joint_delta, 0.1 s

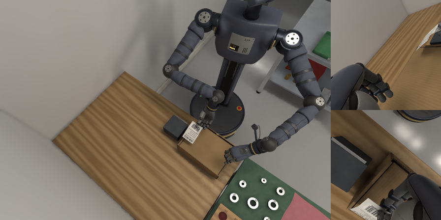R joints 61 20 -81 102 34 -96 -87, 547 -70 176, 88 -25 -41, -40 11 -91, 0, tips 15 40 124, 21 50 126, 3 51 125, -13 47 122, -27 49 109. L joints 66 42 -77 74 110 -38 -41, 642 145 183, 8 -26 -96, -57 78 -26, 23, tips 15 -22 125, 21 -61 126, 4 -60 126, -13 -64 121, -28 -90 109. Torso joints 814. Base. Camera 1051 4 1386, -39 -21 -89, -39 92 -5

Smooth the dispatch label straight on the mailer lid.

R505468502463506503496500t501515494i499489496m501496498r500500500l500500500 L499465525441532440413489t500494500i500506500m500506500r500505500l500500500 B500500500
